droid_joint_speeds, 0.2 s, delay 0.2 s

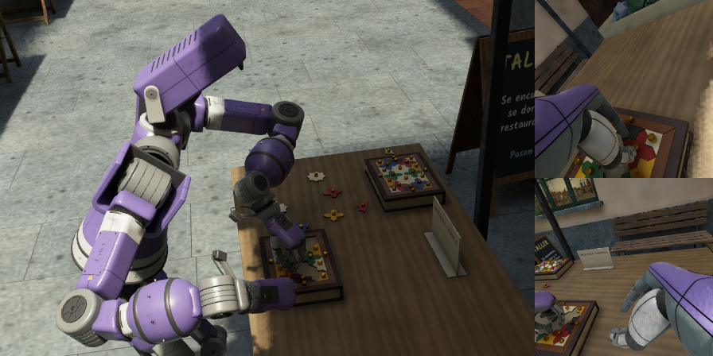R joints 162 125 -128 116 -70 70 -172, 336 -346 212, -5 71 -70, 100 6 0, 15, tips 15 26 124, 15 68 125, 6 44 74, -10 40 66. L joints 98 14 -103 124 33 -79 85, 349 -102 87, 0 0 -100, -84 54 0, 6, tips 15 -31 124, 16 -62 125, 7 -43 74, -10 -41 66. Torso joints 471. Base. Camera 438 -1413 1135, -8 85 -51, 100 4 -9

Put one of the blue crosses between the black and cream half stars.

[0.00, 0.00, 0.00, 0.01, -0.01, 0.00, 0.01, 0.85, 0.000, 0.000, 0.000, 0.000, 0.000, 0.000, 0.000, 0.000, 0.000, 0.000, 0.000, 0.000, 0.06, 0.26, -0.01, 0.24, 0.01, 0.10, -0.12, 0.88, -0.001, 0.018, 0.000, -0.004, -0.021, 0.000, 0.000, 0.000, 0.000, 0.000, 0.000, 0.000, 0.000, 0.000, 0.000, 0.00]
